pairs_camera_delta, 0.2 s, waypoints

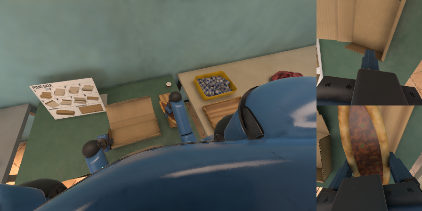R 100 57 824, 0 47 88, 78 -55 29, 80. L -313 229 696, -7 16 99, 25 96 -13, 0. Base. Camera 844, 0 -48 -88

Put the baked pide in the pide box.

R: position x=-8 y=+13 z=-8 rotation rx=-0.5 ry=-2.6 rz=-4.8 grip=-3 | L: position x=+0 y=+0 z=+0 rotation rx=+0.0 ry=+0.1 rz=-0.1
